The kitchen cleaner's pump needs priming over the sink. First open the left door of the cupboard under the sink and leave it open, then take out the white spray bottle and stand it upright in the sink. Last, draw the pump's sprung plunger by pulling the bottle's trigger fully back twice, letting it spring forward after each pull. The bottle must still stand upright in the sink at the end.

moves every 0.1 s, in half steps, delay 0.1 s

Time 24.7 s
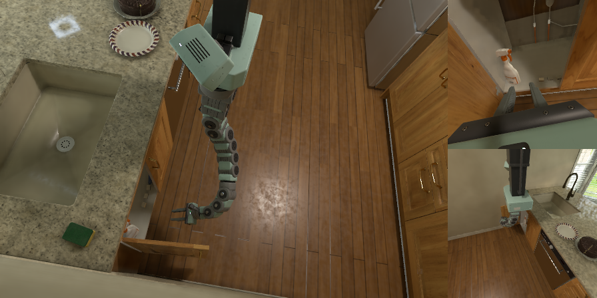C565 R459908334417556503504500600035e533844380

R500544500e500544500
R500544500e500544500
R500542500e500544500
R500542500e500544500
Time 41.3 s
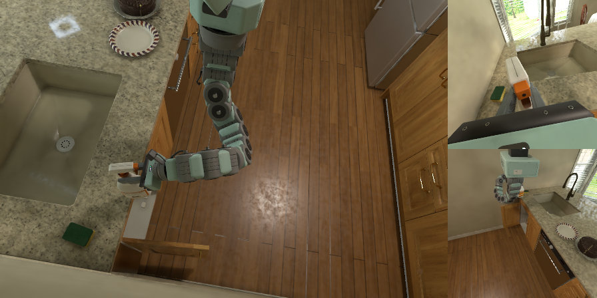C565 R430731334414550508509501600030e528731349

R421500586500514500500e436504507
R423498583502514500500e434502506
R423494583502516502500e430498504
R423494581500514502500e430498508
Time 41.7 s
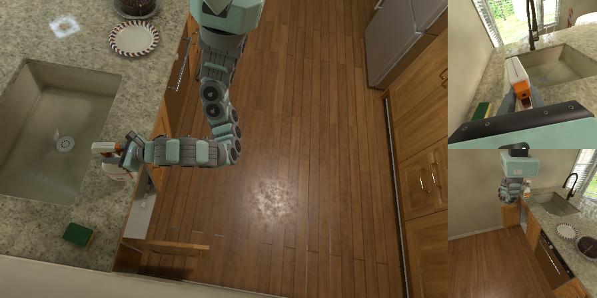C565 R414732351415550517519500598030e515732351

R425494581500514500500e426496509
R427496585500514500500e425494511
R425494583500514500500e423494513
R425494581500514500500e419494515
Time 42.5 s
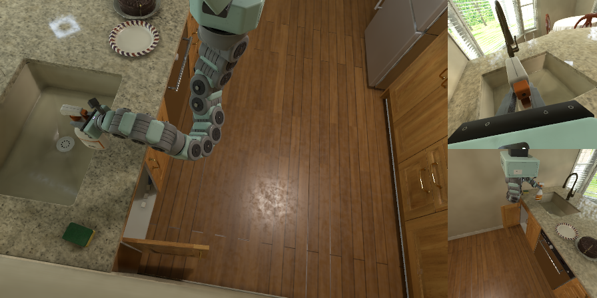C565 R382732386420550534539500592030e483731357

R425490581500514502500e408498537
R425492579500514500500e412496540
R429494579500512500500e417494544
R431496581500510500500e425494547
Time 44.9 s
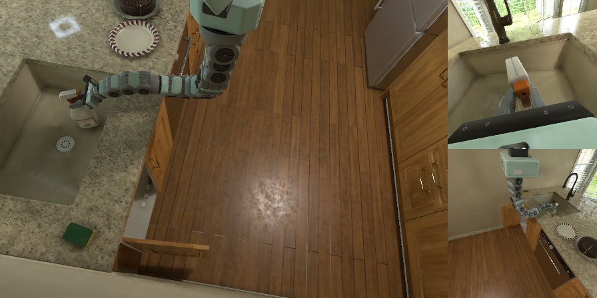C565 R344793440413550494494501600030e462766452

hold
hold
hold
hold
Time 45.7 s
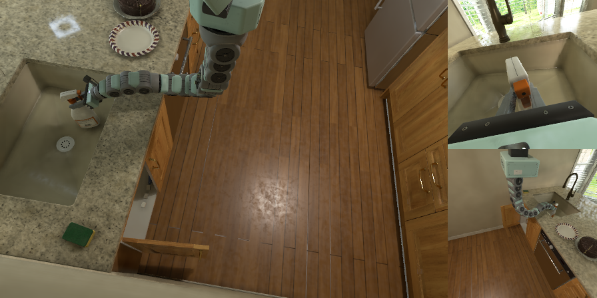C565 R344794440414550494493500600030e462766453

R500506502e501492512
R500504500e501494508
R498506500e501496508
R500510500e501496508
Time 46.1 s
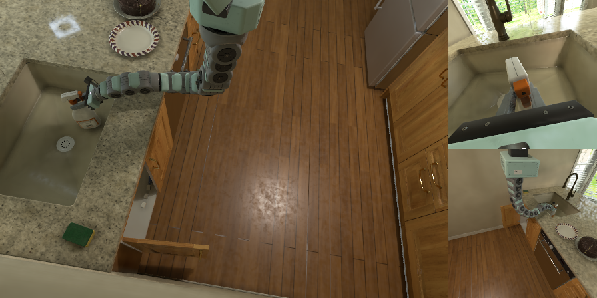C565 R345796440414550494493500600030e462764455

R502498500e500502498
R502498500
hold
hold
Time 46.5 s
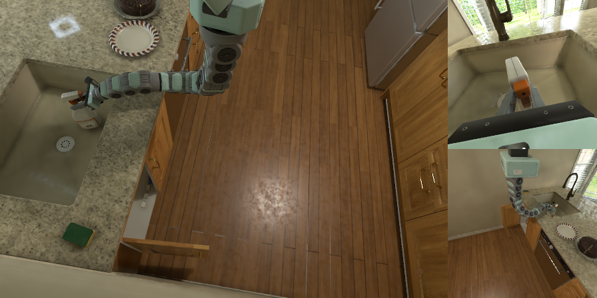C565 R345796440414550494493500600030e463764455

hold
hold
R512500501e511496511
R522506501500500500540e520492520
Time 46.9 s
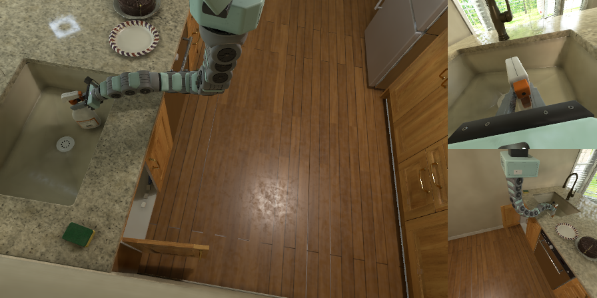C565 R345796440414550494493500600030e463764455

R520506502500498500540
R508506501500500498540
R504506502500500496540
R502504502500500496540
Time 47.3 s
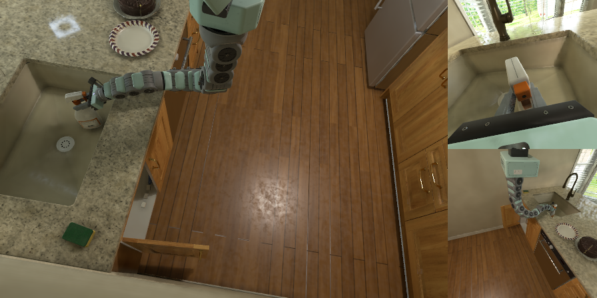C565 R348796440413549494493500600037e466764458

R500502502500500498540
R500502502502500498540
R500500500502500498540
R500500500500500500540
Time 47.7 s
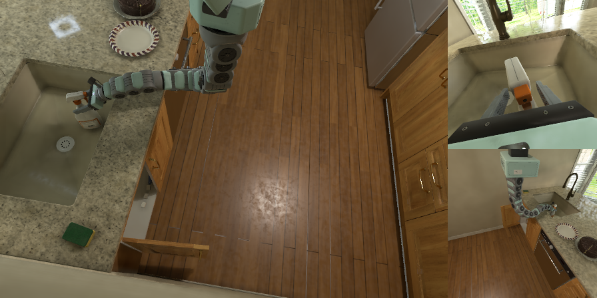C565 R348796440414550494493500600073e466763458

R500502500500500500532
R502502502
hold
hold
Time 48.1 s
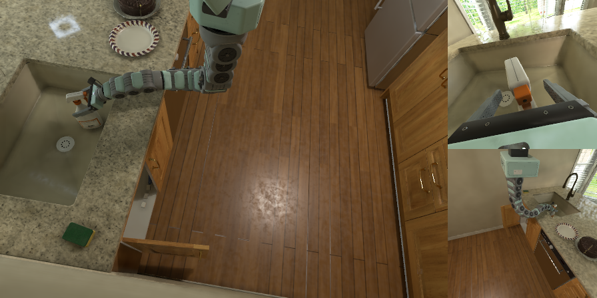C565 R348796440414550494493500600109e466763458

hold
R500500500500502500500
R505498495500508500500
R511492495500516500500e507510473
R513490494500524502500e507514459
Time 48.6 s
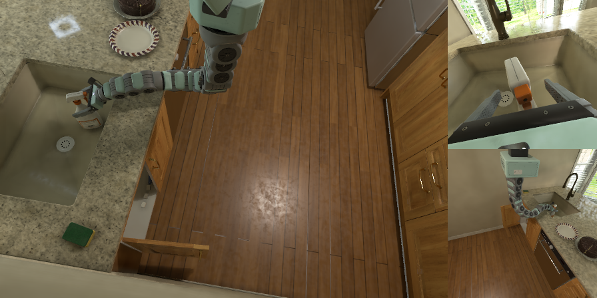C565 R348796440414550496495500600110e466764457

R510486497500532504500
R506490499500536502500
R504492502500538502500
R504494504500538502500
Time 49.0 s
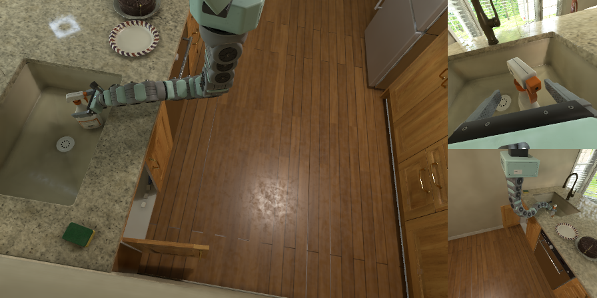C565 R351795439414549514516500599110e467768445

R506496503500538502500
R504496504502538502500
R504498504502538500500
R504498502502538500500
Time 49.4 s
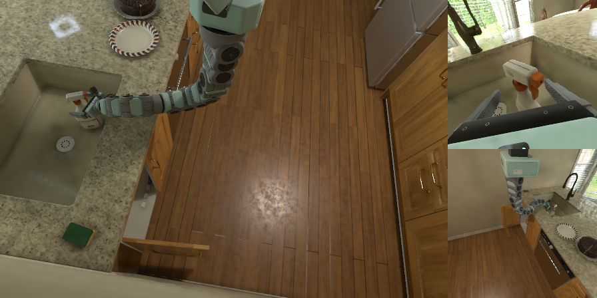C565 R352793440420547536541500591110e463770430

R502496502500538502500e461492424
R504498502502538502500
R504498502502538500500
R504496502502538500500
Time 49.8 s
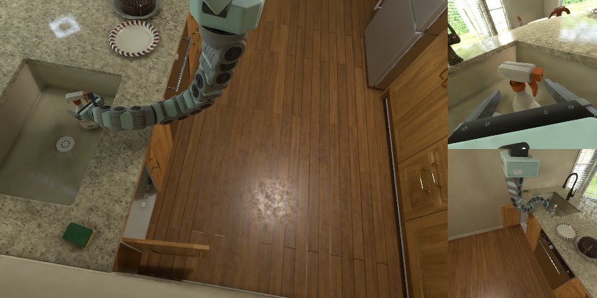C565 R353793442431546556564501577110e456769416

R504500504502538500500
R502502502500538500500
R500502502500536500500
R500502502500536500500
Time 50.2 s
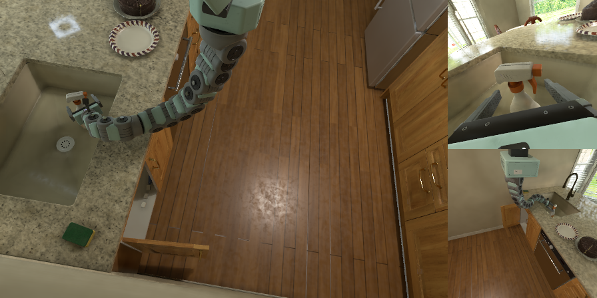C565 R354793443448545573582501557110e445763403

R502502502502534498500
R500500500500526498500
R502498500500518498500
hold
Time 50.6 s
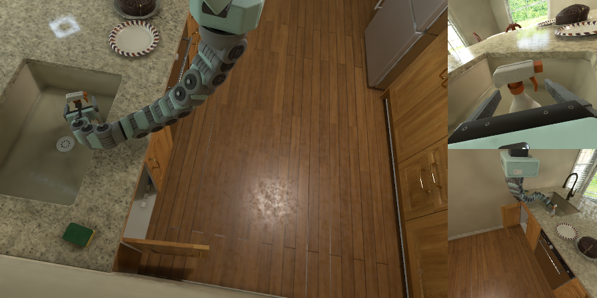C565 R354793443466543584593501537110e432754392

R500500498498504500500
hold
hold
hold
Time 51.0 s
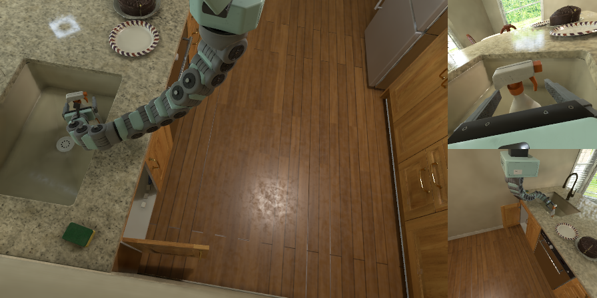C565 R354793443470543585594501533110e430751390

hold
hold
R500502502
hold
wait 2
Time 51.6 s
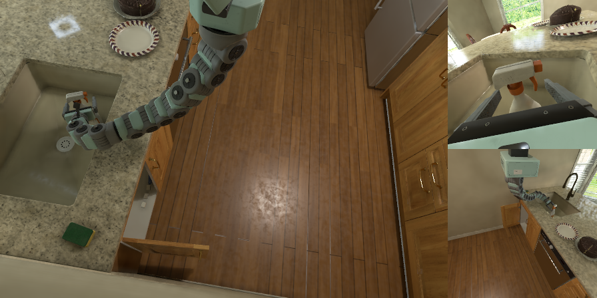C565 R354793444470544585594501533110e430751390

R500500502
R500500504500500500460
R500498504500500500460
R500498502500500500460
hold
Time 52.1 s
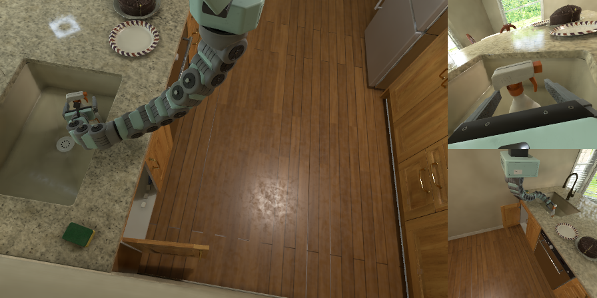C565 R354793444470544585594501533109e430752391

R500500502500500500460
R500500500500500500460
R500500500500500500460
R500500500500500500460
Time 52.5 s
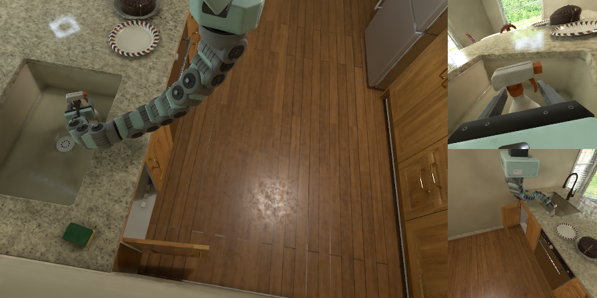C565 R354793444470544585594501533073e430752391

R498500500500500500460
R500500500502500498490
R500500500502500498490
R500500500500500498490
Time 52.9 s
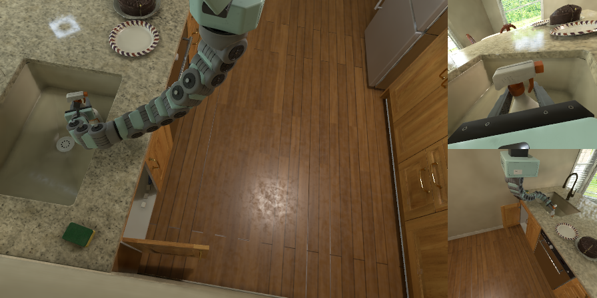C565 R354793444470544585594501533051e430752391

R500500502500500498490
hold
hold
hold
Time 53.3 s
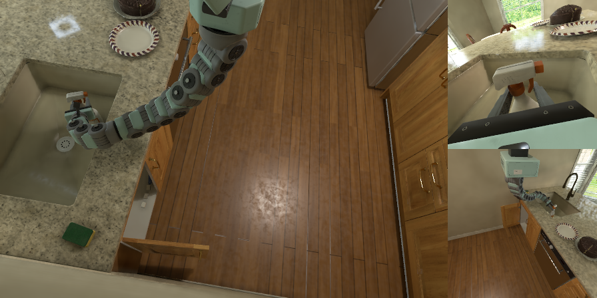C565 R354793444470544585594501533051e430752391

R500500500502500498537
hold
hold
hold
hold
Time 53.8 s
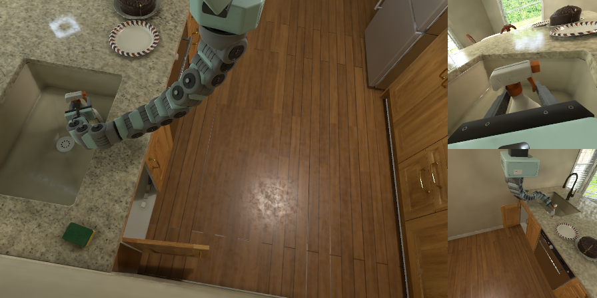C565 R354793444470543585594500533066e430752391

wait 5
R500500500500500500460
R500500500500500500460
R500500500500500500460
hold
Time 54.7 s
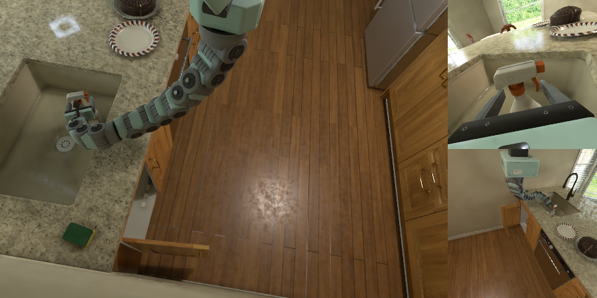C565 R354793444470544585594500533088e429751391

hold
R500500500500500500460
R500500500498500500460
R500500498498500500460
